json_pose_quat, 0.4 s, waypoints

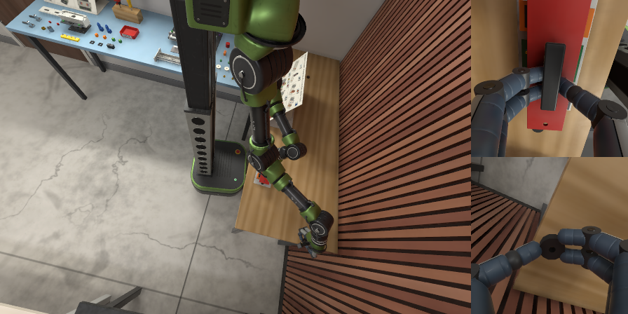R 450 -605 90, 0 0 -100, -36 93 0, 16, tips 0 -16 128, 12 17 130, -12 17 130. L 278 -222 70, 0 0 -100, -98 18 -1, 7, tips 0 13 144, 12 -10 145, -12 -10 145. Base. Camera 16 -640 1069, 7 40 -91, 99 8 11
{"right": {"position": [0.450, -0.605, 0.090], "rotation": [0.000, 0.185, -0.983, -0.002], "gripper": 0.016, "thumb": [0.000, -0.016, 0.128], "index": [0.012, 0.017, 0.130], "middle": [-0.012, 0.017, 0.130]}, "left": {"position": [0.278, -0.222, 0.070], "rotation": [0.001, -0.640, 0.768, -0.003], "gripper": 0.007, "thumb": [0.000, 0.013, 0.144], "index": [0.012, -0.010, 0.145], "middle": [-0.012, -0.010, 0.145]}, "base": [0.000, 0.000, 0.000]}

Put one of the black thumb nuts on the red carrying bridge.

{"right": {"gripper": 0.001, "thumb": [0.000, -0.013, 0.127], "index": [0.012, 0.014, 0.129], "middle": [-0.012, 0.013, 0.129]}, "left": {"position": [0.278, -0.223, 0.064], "rotation": [0.003, -0.640, 0.768, 0.000], "gripper": 0.000, "thumb": [0.000, -0.005, 0.136], "index": [0.012, 0.005, 0.137], "middle": [-0.012, 0.005, 0.137]}}
